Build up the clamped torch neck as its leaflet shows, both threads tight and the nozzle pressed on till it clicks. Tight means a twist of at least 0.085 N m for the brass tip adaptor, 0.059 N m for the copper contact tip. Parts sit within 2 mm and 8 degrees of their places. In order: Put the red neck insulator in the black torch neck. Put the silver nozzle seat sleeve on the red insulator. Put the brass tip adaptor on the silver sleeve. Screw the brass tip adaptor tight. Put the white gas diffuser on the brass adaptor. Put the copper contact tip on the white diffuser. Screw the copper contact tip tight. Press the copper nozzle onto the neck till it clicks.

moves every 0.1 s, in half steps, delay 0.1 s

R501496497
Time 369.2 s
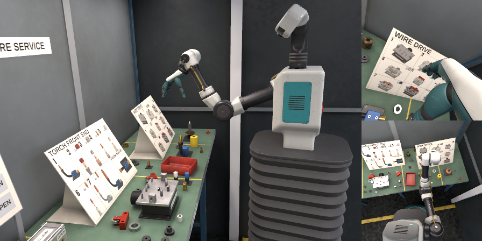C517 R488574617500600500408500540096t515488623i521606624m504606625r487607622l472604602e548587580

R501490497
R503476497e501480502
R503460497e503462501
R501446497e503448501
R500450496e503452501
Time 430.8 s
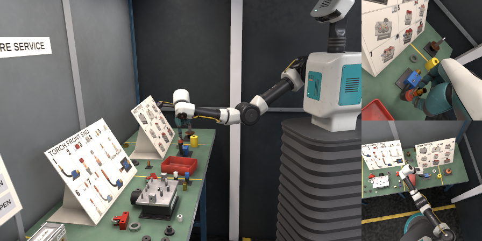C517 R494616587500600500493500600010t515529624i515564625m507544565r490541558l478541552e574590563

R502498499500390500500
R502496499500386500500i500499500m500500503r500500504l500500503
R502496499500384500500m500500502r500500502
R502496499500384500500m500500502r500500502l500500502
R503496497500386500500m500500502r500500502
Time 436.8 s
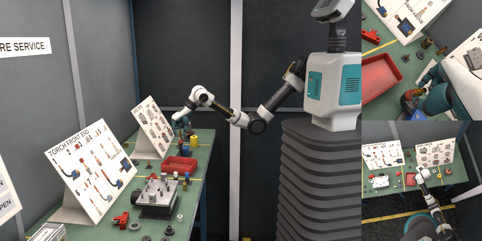C517 R494616587500600501402500482011t515529625i515565626m506544572r490540565l479539559e588606585

R502496499497384499500m500500502
R501494497497384499500
R501494497497396499500
R503494497497418499500
R504494499498450501500
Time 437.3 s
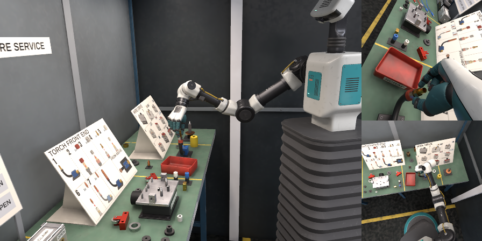C517 R494617587500600501458500409011t515529625i515565626m506544574r490540566l479539559e577593598

hold
R504496500500496500500
hold
hold
Rt500506500i500494500
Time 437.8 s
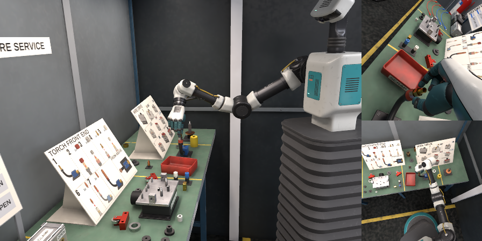C517 R494616587500600500473500404011t515529625i515565626m506544574r490540566l479539559e573588598

hold
Rt500506500i500494500
R504496499500502500500t500505500i501494500
R504496499500508500500t500504499i500496499
R504496499500516500500t501509497i502491497m500500498r500500498l500500499
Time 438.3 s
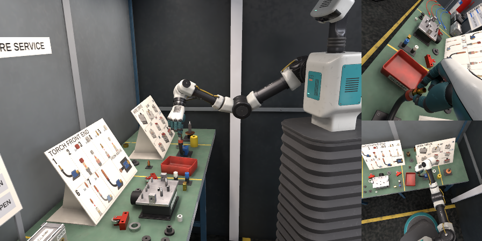C517 R494616587500600500472500404003t515534625i516560626m506544574r490540566l479539559e573588598

R504496499500540500500t502514494i503486494m500500497r500500497l500500497
R504496499502566499500t502515494i503486494l501500497
R504496499502588499500t502515495i502485495m500500497r500500497
R503496497500600500500m500500497r499500497l501501498
R503496497501608502500t503514496m500500497l500500498
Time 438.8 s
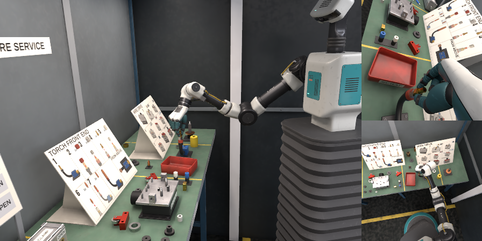C517 R494616587501600500428501431001t514535624i517559626m506544571r491540563l479540556e581597599

R503496497501610502500m500500497r500500497l500500498
R503496497500610500500t504515495i502485494m500500497l500500498
R503496497502610499500m500500497r500501497l500501498
R504498499502610499500
R503496497502608499500t504515495m500500497r500501498l500501498
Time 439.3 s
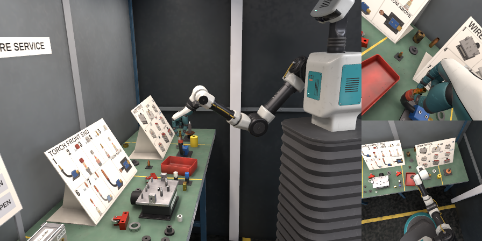C517 R494616587500600499402500520001t514535624i517559626m506544566r490541559l479540553e588607581

R503496497502608499500
R503496497501610497500m500501498r500501498
R501496497501610497500
R501496497501608497500
R501496497502606499500
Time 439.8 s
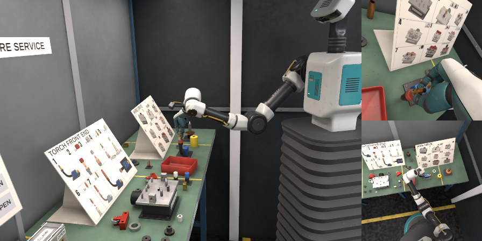C517 R495617587500600499461501592002t515535624i517558625m507545563r490542556l478541551e581599565

R501496497502600499500
R502496499502586499500
R502496499499568498500
R504494499499542498500
hold
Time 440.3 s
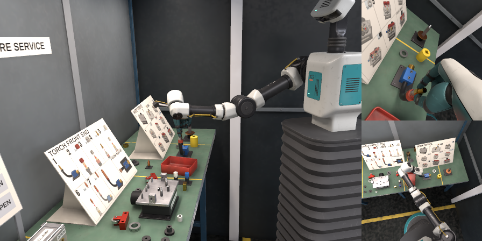C517 R494617587500600500533500594002t514535624i517558625m507545563r490542556l478541551e567579562

hold
Rt505515495r499501499l500501500
hold
Rt503509497i501492497r500501500
Rt500502500i500499500r501499500l500499500
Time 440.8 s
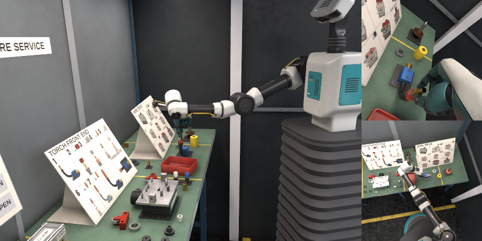C517 R495617587500600500536500593002t515535624i517558625m507545563r490543556l478542551e566576563

R502496499500492500500t499498500i500502500
R502496499500476500500t500497500i500504500
R504498499500454500500t500495500i499505500m500500502r500500502l501500501
R505498496500432500500t501496500m500501504r499499504
R505498496500414500500m500499506r499501505l501498505
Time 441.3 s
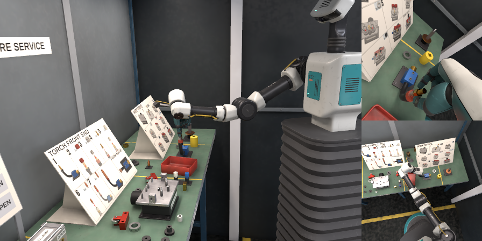C517 R494616587500600500515500599009t514530625i516563626m507545564r491542557l478541551e568582563

R503496497500402500500t501500500m500497506r500499506l500499503
R504496499500398500500m500499506r500500504l500499506
R502498499500396500500m500500505l500499504
R502498499500396500500m500500502r500500502l501499504
R502496499500396500500m500500502r500500502l500500502
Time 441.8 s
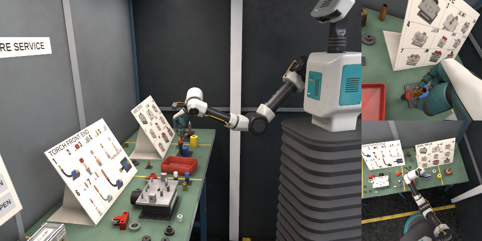C517 R494617587501600500434501575010t515529625i516565626m507544573r490541563l478539558e582601566

R504496499501396502500
R504496499498396501500r500499501
R501496497498396501500r500499501
R501496497498394501500
R504498499500394500500
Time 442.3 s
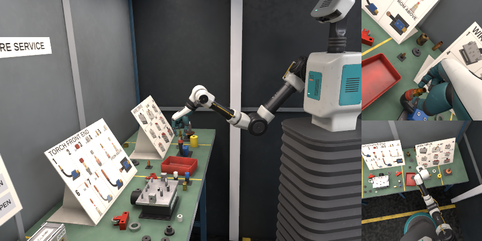C517 R494616587500600501400500492010t515529625i515565626m507543574r490540566l478539560e588607583

R504496499499398498500
R502496499497396499500
R502496499497396499500
R502496499497400499500
R503494497497418499500
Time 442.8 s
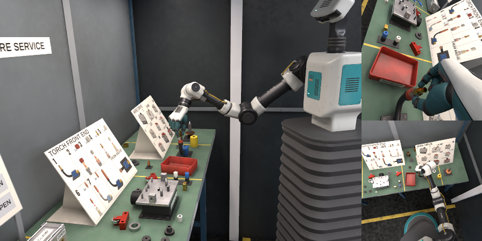C517 R494617587500600501445501416010t515529625i515565626m507543574r490540566l478539560e581597598

R504494499497442499500
R504494499500468500500
hold
hold
R504496499
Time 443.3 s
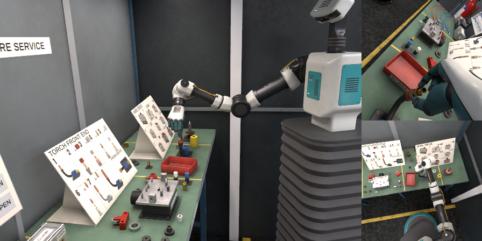C517 R494616587500600500479500402010t515529625i515565626m507543574r490540566l478539560e572586597

Rt500502500i500498500
Rt500506500i500494500
hold
R503496497500502500500t500506500i501494500
Rt500502499i501497499
R504498499500506500500t500507498i501493498m500500499r500500499l501500499
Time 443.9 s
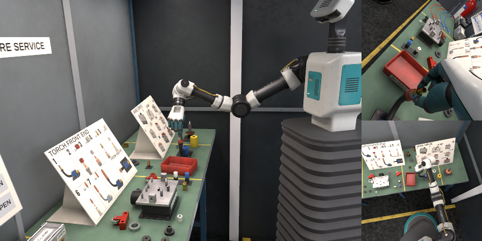C517 R494616587500600500478500402004t515533625i516560626m507543574r490540566l478539560e572586597

R504498499500510500500t501512496i502488496m500500497r500500497l501500497
R504496499500530500500t501516495i502485495
R502496499500554500500t502515495m500500497r500500497
R502496499500578500500t502515495i502485495m500500497r500500497l501500498
R504496499502594499500t503515495m500500497l501500498
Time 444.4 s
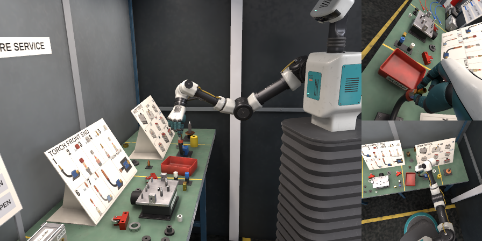C517 R494616587500600500458500409001t514535624i516558626m507544571r490540563l479539557e576592599

R504496499502602499500m500500497r500500497l500500498
R502498499501604502500m500500497r500500497l500500498
R502498499501602502500
R504496499500602500500m500500497r500501498l500501498
R502496499502604499500
